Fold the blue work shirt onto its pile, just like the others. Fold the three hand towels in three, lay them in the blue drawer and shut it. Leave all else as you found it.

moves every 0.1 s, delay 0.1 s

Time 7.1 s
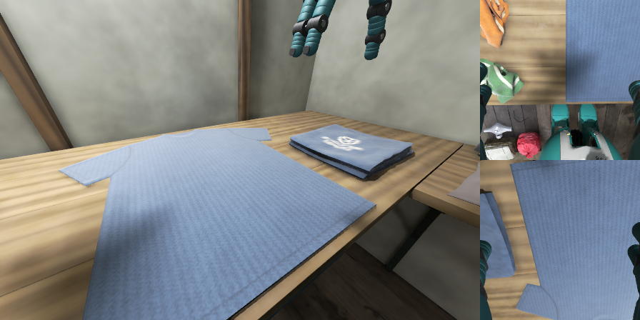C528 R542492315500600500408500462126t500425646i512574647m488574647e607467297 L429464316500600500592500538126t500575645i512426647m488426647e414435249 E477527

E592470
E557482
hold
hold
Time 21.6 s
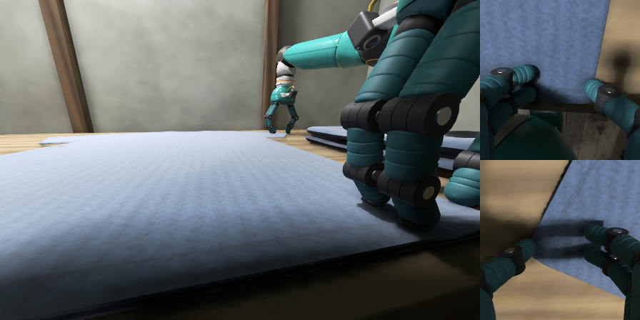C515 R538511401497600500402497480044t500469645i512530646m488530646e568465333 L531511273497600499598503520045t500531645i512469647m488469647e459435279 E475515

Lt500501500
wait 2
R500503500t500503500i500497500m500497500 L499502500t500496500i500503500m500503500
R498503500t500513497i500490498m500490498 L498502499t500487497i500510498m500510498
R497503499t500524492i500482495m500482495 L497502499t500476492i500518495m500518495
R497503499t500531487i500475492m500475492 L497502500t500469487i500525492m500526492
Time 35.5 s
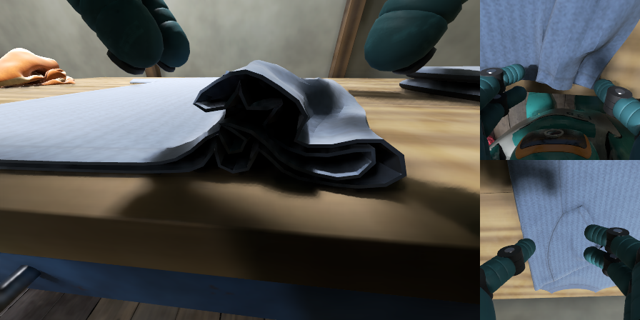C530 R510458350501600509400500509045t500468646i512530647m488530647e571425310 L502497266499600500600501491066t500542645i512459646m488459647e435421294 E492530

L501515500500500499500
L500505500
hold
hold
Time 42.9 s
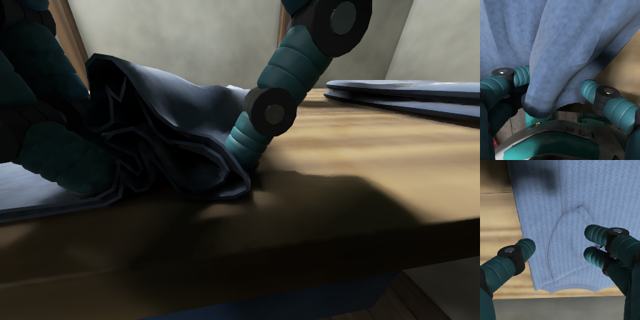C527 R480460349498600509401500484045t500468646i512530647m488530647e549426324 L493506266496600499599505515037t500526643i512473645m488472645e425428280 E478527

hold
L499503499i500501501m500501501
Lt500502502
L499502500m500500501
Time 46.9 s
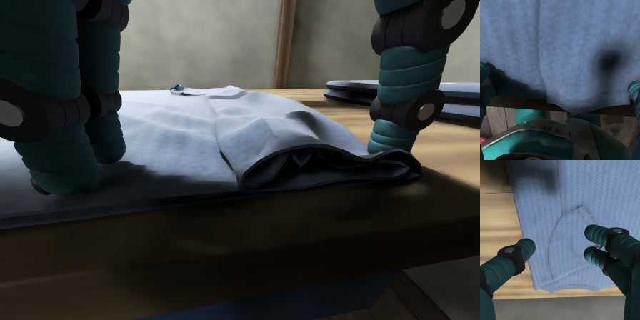C527 R480460349498600509401500484045t500468646i512530647m488530647e549426324 L502506267496600500599504515126t500574645i512428646m488429646e433429282 E478527

L500493500499500502500t500495502
L499485501499500504500
L494476504t500501499
L487470508500500500500t500503499
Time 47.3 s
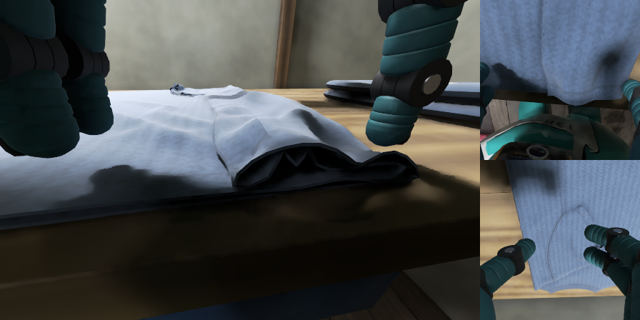C527 R480460349498600509401500484045t500468646i512530647m488530647e549426324 L501501267494600499599506515123t500569647i512428646m488429646e433427281 E478527

L476471513500500499500
L465474517500500498500t500501499i500501500m500501500
L461478519500500498500
L462483521t500498499i500503500m500502500
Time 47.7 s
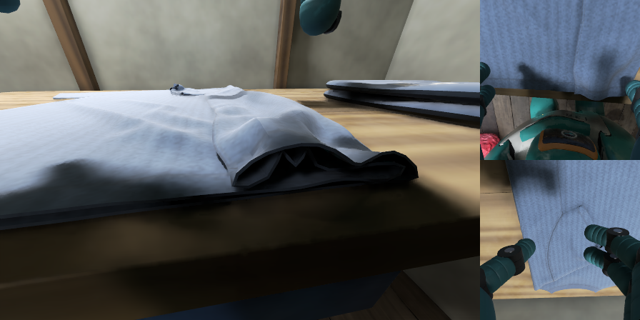C527 R480460349498600509401500484045t500468646i512530647m488530647e549426324 L489489273497600499599503515125t500572646i512429646m488430646e419424276 E478527

L464486521500500500500t500497501i500504501m500503501e466501482
L465487522t500498500i500502500m500502500
L465488522t500495502i500504501m500504501
L466489523t500499500i500501500m500501500
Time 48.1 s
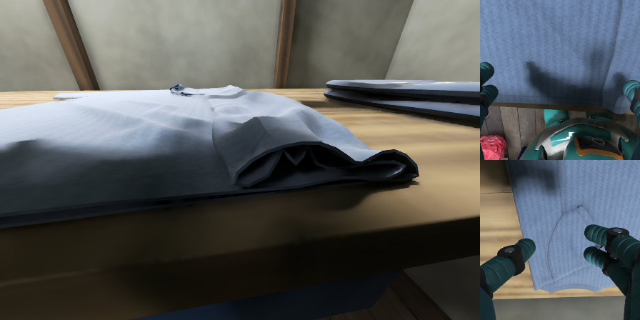C527 R480460349498600509401500484045t500468646i512530647m488530647e549426324 L473482283498600499599502515120t500569646i512432647m488433647e403425268 E478527

L466490524t500497501i500503501m500503501
L466490524t500487502i500510502m500510502
L466491525t500497499i500504499m500504499e485503488
L465493527t500500499i500500499m500500499e487503489
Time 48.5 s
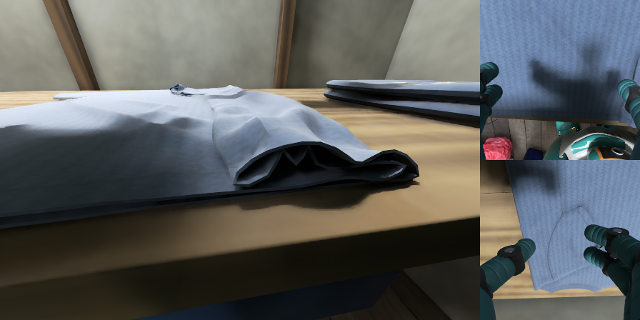C527 R480460349498600509401500484045t500468646i512530647m488530647e549426324 L458478294498600499599502515106t500561648i512438648m488439648e393428263 E478527

L464494528t500492501i500506501m500506501
L464494528t500499499i500502499m500502499
L464495529t500498499
L464497530t500497500i500504500m500504500
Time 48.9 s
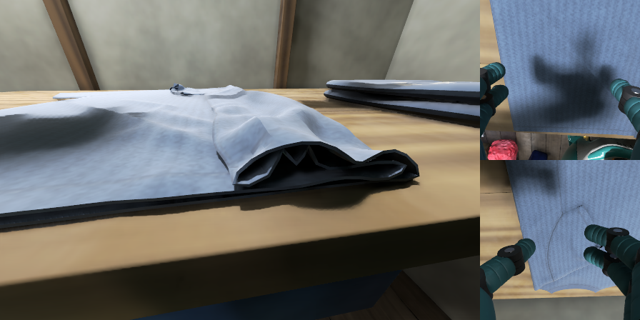C527 R480460349498600509401500484045t500468646i512530647m488530647e549426324 L442475306498600499599503515099t500558647i512442647m488442647e388430259 E478527

L470498525t500502499i500500499m500500499
L479499517t500498500i500504500m500504500
L489499509t500502499i500499500m500498500
Li500498500m500498500
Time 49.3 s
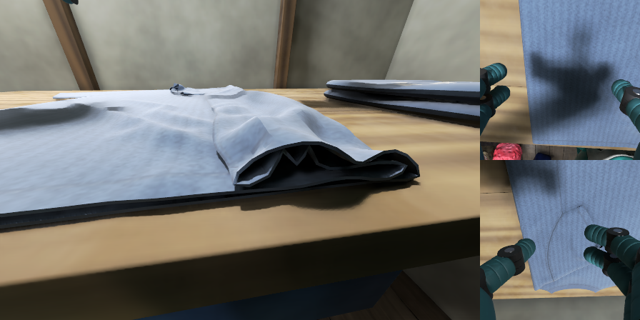C527 R480460349498600509401500484045t500468646i512530647m488530647e549426324 L431474316498600499599503515097t500558646i512444647m488444647e387433259 E478527

L500500501
hold
L500500500
hold
B500501498
B500505490
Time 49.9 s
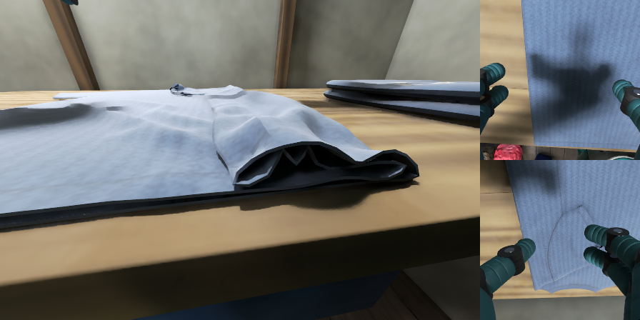C527 R480460349498600509401500484045t500468646i512530647m488530647e549426324 L430474316497600499599503515100t500559646i512442647m488442647e387433259 E478527

B500512477
B501519463
B501525453
B501529445
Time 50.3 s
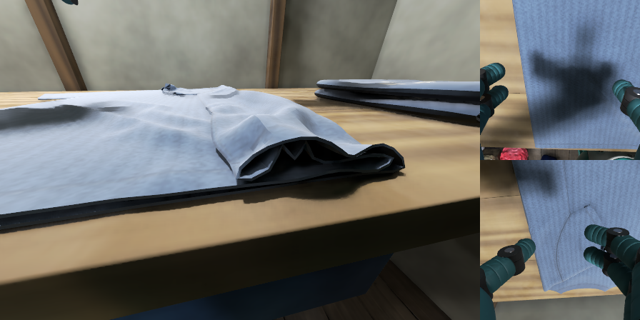C527 R480460349498600509401500484045t500468646i512530647m488530647e549426324 L430474316497600499599503515100t500559646i512442647m488442647e387433259 E478527

B502532439
B502533436
B502532436
B502530440
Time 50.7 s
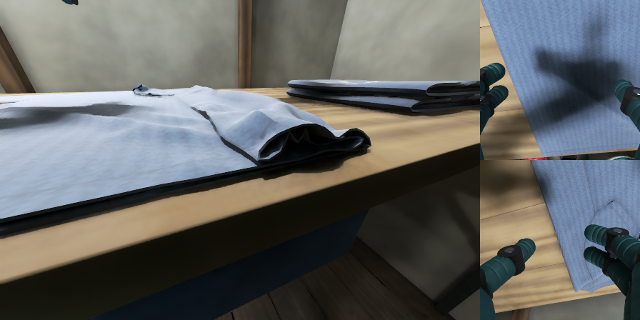C527 R480460349498600509401500484045t500468646i512530647m488530647e549426324 L430474316497600499599503515100t500559646i512442647m488442647e387433259 E478527

B501527447
B501523457
B501517468
B500510480
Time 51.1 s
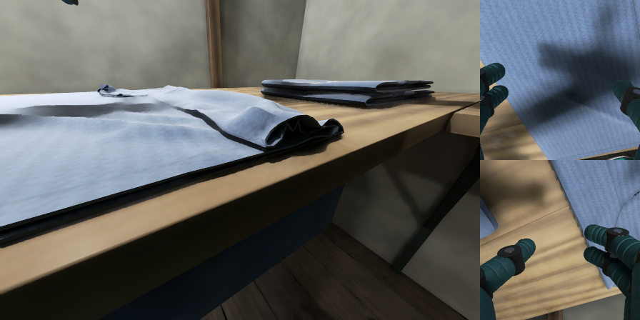C527 R480460349498600509401500484045t500468646i512530647m488530647e549426324 L430474316497600499599503515100t500559646i512442647m488442647e387433259 E478527

hold
hold
hold
hold
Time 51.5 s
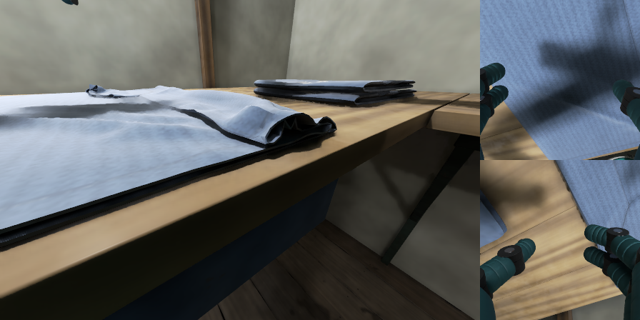C527 R480460349498600509401500484045t500468646i512530647m488530647e549426324 L430474316497600499599503515100t500559646i512442647m488442647e387433259 E478527

hold
hold
hold
E504499
E522496
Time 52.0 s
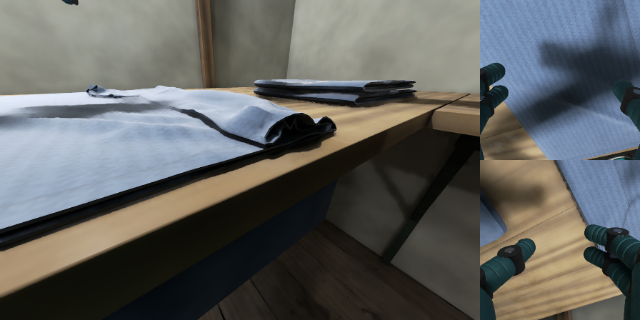C527 R480460349498600509401500484045t500468646i512530647m488530647e549426324 L430474316497600499599503515100t500559646i512442647m488442647e387433259 E478527

E553490
E586484
E612478
E624476
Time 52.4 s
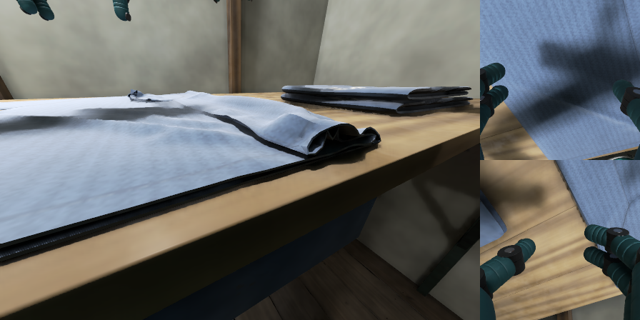C525 R503460350500600509400500503045t500468646i512530647m488530647e566427313 L448475327497600500600503496100t500559646i512442647m488442647e395433279 E489525

E620477
E600481
E566487
hold
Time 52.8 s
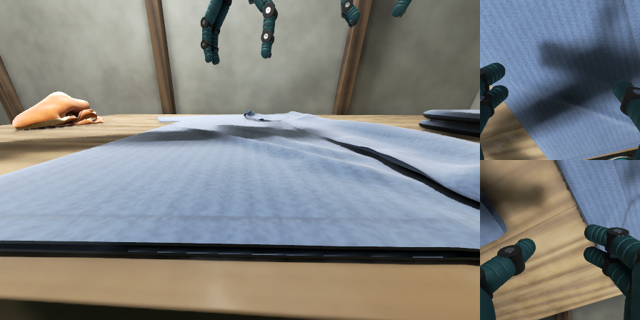C519 R564463332504600508414500552045t500468646i512530647m488530647e600429269 L504477339497600501585503448100t500559646i512442647m488442647e435436323 E518519

hold
hold
hold
hold
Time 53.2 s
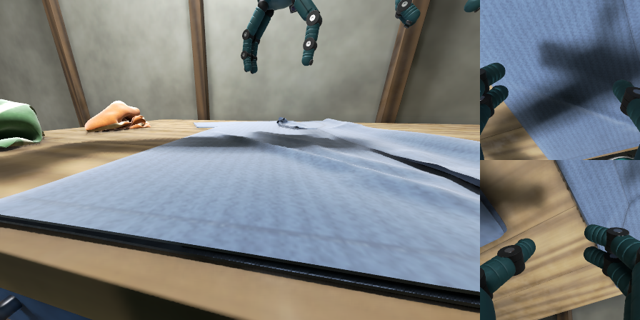C518 R576463323505600507421500561045t500468646i512530647m488530647e605430256 L518478337497600502578503438100t500559646i512442647m488442647e446436330 E525518

hold
R492503495500498500500t500501500 L488501505500498500500t500498500i500501500m500501500
R482505489499496501500m500499500 L474501511500496500500t500494500i500503500m500503500
R472507484499494502500t500504499i500497499m500497499 L463502516500494499500t500483501i500512501m500512501
R467509481499492502500t500502500i500498500m500498500 L457504520500492499500t500496500i500505500m500505500
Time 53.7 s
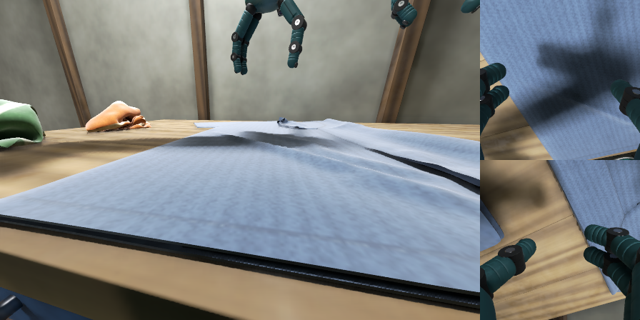C518 R570465320504600507419499558044t500469646i512530646m488530647e605430256 L510478341498600502581503441095t500556646i512444647m488444647e441437330 E525518

R465511479499491502500t500504500i500497500m500497500 L455505522500491500500i500504500m500504500
R465511479499492502500t500501500i500499500m500499500e498500502 L456505522499492500500t500504499i500503499m500503499
R465512480498492502500e496499504 L459505523499492500500
R464511481498491502500t500501500e493500507 L461505523500491500500t500497500i500504500m500504500
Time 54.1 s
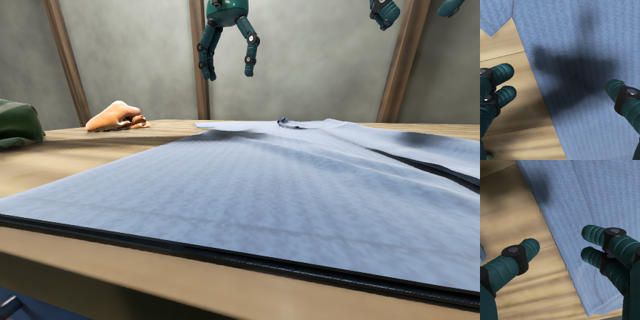C518 R555470311501600506412498548038t500472645i512528646m488528646e605431256 L491480350499600501588501452084t500552646i512451647m488451647e425440328 E525518

R463511481499491502500t500499500i500499500 L464505523500491500500t500495500i500504500m500504500
R463511481499492502500t500499500i500501500 L468506522500492500500t500495500i500505500m500505500
R463511482498492502500t500503499i500498500m500498500 L472506522500492500500t500496500i500505500m500505500
R464511482498492502500t500502500 L474506522500491500500t500493500i500505500m500505500
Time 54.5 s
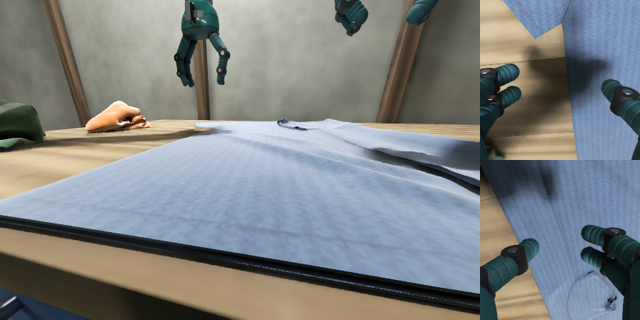C518 R538475303498600504407497536039t500471645i512528646m488527646e602432260 L476483360499600500593501464075t500548646i512456646m488456646e414442324 E525518

R464512483499491503500t500505499i500497500m500497500 L478506522500491500500t500497500i500505500m500505500e493500496
R463512483499492503500t500500501m500499501e483500512 L482507521500492500500t500494500i500505500m500505500
R462512483499494502500t500503500i500498500m500497500 L486506521501494500500t500496500i500505500m500505500
R462512483t500499500m500499500 L489507521501497500500t500495500i500505500m500505500
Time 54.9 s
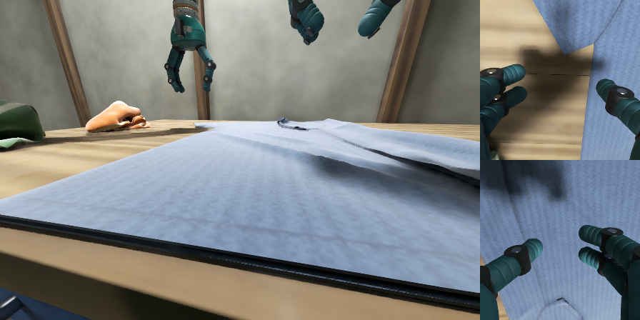C518 R522480295494600502403494524033t500475645i512525646m488525647e595433266 L466486370499600499597500476064t500542646i512461646m488461647e411443323 E525518

R462512483 L492508522500499500500t500495500i500505500m500505500
R462511484500499500500t500500501i500501500 L494508524t500495500i500505500m500505500
R461511485i500500501 L496508525t500495500i500505500m500505500
R461512485t500499500i500501500e467497510 L497508526t500495500i500505500m500505500
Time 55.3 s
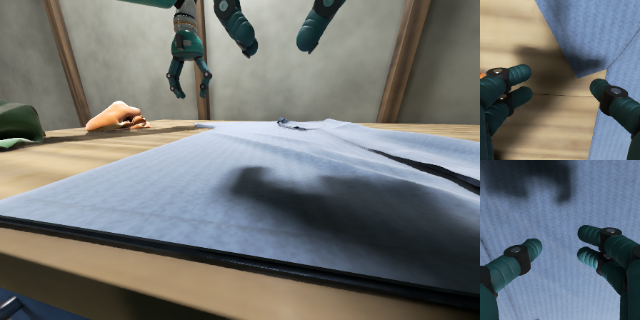C518 R505485288494600502403494522032t500475645i512524646m488524646e583432272 L463489380500600499598500478053t500536646i512467647m488467647e414445325 E525518

R462512485t500503499i500497500m500497500e467497508 L498509526t500495500i500505500m500505500
R463513484t500501500i500499500m500501500e467499508 L499509526t500495500i500505500m500505500
R465515485t500505499i500498499m500498499e467501508 L499511524t500495500i500505500m500505500
R466518485t500500501i500499500m500500501e467504507 L499514522t500495500i500505500m500505500
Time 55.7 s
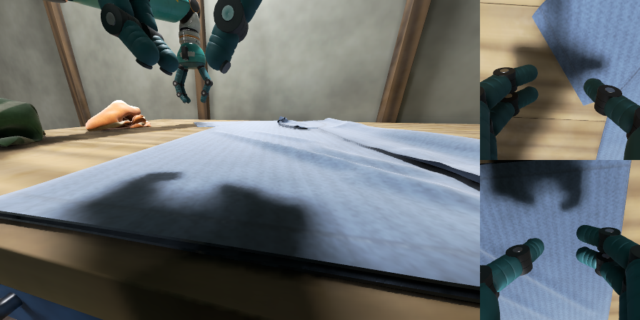C518 R488490281495600502403494522030t500476645i512523646m488523646e568431276 L462492392500600499597500478042t500531646i512472647m488472647e423447329 E525518

R466521486t500499500m500499500e467506506 L499516521i500501500m500501500
R469523486i500500501e468508504 L500516520t500491498i500506499m500506499
R476520489e476507503 L500514515t500497500i500502500m500502500
R485515492e484506502 L500511509t500494498i500505499m500505499
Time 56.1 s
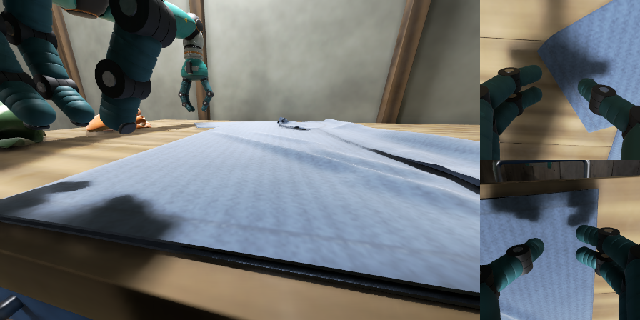C518 R474500275495600501403495522029t500476645i512523647m488523646e553433279 L462500401500600499597500478030t500524645i512477646m488477646e433450332 E525518

R492507496 L500504505t500501501i500500501m500500501
Rm500501500 Lm500499500
hold
L500500500i500499500m500499500
R500501500 L500501500
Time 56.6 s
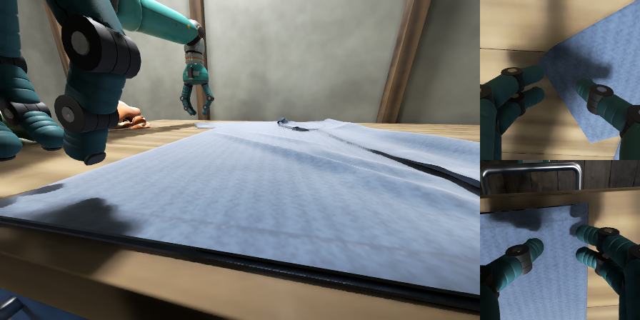C518 R471503274494600502403494522030t500476645i512523647m488523646e548435280 L462502402499600500597500478029t500524646i512477647m488477646e436452333 E525518

R500506500 L503507501
R499511500 L506513502501499500500
R499513501 L508515502501499501500
R499512501499500500500 L506514502
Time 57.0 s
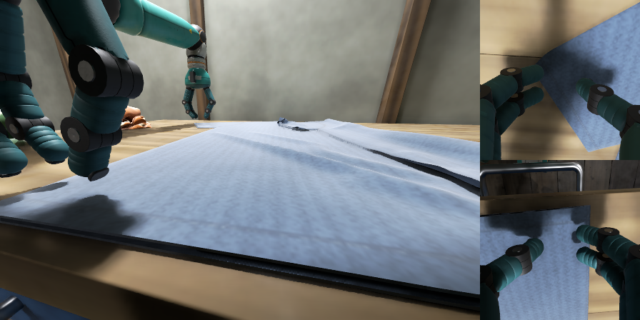C518 R471506274494600501403494522030t500476645i512523647m488523646e548436280 L464506403499600500598501479030t500524646i512477647m488477646e436454333 E525518

R499508500 L504509502
hold
hold
hold
L500501500
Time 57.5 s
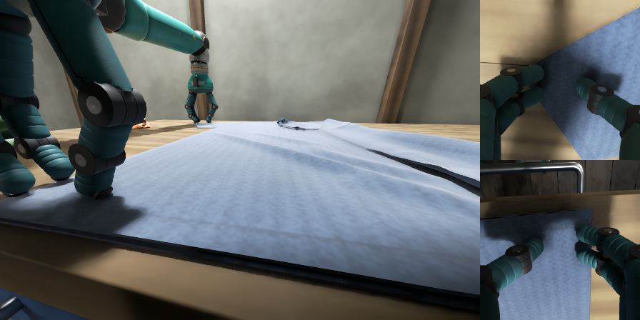C518 R470509274494600500403494522030t500476645i512523647m488523646e547439281 L465509403499600501598502479030t500524646i512477647m488477646e438456334 E525518

R500501500 L500502500
R500502500 L500503500
R500503500 L500503500
R500503500 L500503500
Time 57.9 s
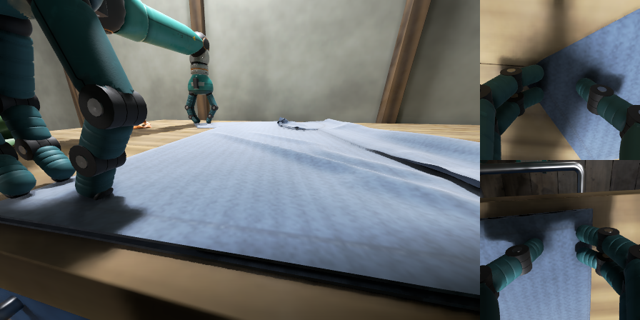C518 R470509274494600501403494522030t500476645i512523647m488523646e547439281 L465510403499600501598501479030t500524646i512477647m488477646e438456334 E525518

hold
Rt500500501 L499503500t500501500
hold
L500503500
Lt500501500
Rt500499501
hold
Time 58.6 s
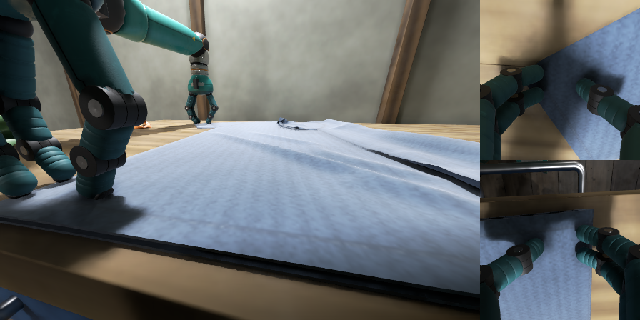C518 R471509274495600501403495522029t500476646i512523647m488523646e547439281 L465510403499600501598501479030t500524645i512477647m488477646e437456334 E525518

hold
Rt500503499i500497499m500498499 L500503500t500498500i500503500m500502500
R501502500t500509497i500493498m500494498 L501503500t500490497i500509497m500508498
R502502499t500517494i500487496m500488497 L502503500t500480493i500516495m500515495
R502502500t500524489i500481493m500481494 L502503500t500472486i500523490m500523491
R502501500t500525487i500479491m500479492 L502502499t500476488i500520492m500521492
R502501499t500516492i500485494m500485494 L502501499t500487494i500512496m500513496
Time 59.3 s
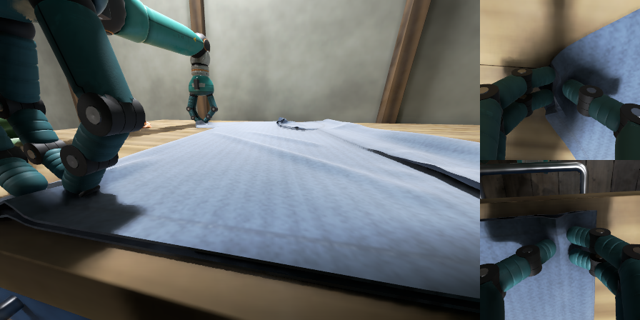C518 R471510274494600500403494522003t500492640i512511643m488513643e548439281 L466510403499600501598501479000t500506639i512491642m488490642e438456334 E525518

R502502499t500507499i500491498m500491498 L502501500t500490497m500509498
R502503500t500503501i500495500m500497501 L502502500t500492497i500510497m500508498
R502503500t500505499i500494499m500496500 L502503500t500489496i500512496m500509497
R502503499t500504499i500495499 L503503500t500490496i500512496
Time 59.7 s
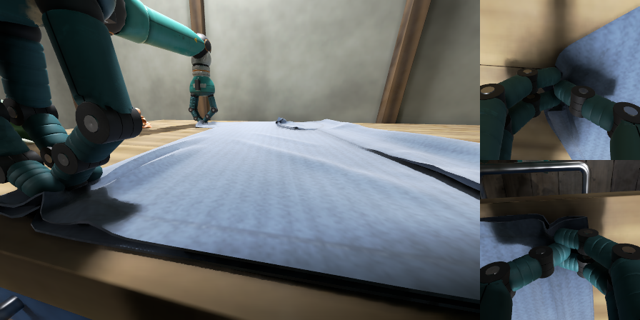C518 R472511274494600501403494522000t500500638i512503641m488503641e549439281 L467511403499600501598502479000t500504639i512492643m488494643e438456334 E525518

R503502499t500504499m500496499 L503504500t500486493i500515494m500512495
R503502500t500503500i500497500m500498500 L503504500
R502502501t500510495i500491496m500491496 L503503499t500483490i500519492m500515493
R503502500t500515491i500486494m500486494 L503503499t500482489i500520491m500514493
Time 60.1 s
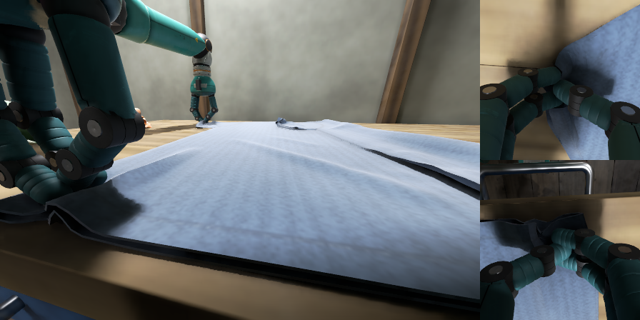C518 R473511273494600501403494522000t500501639i512501642m488502642e549439281 L468511403499600501598502479000t500502640i512492644m488498642e438456334 E525518

R503503500t500515490i500486493m500486493 L502503500i500520490
Rt500515491i500487494m500487494 Lt500482489i500521490
Rt500514491 Lm500512494
Rm500489495
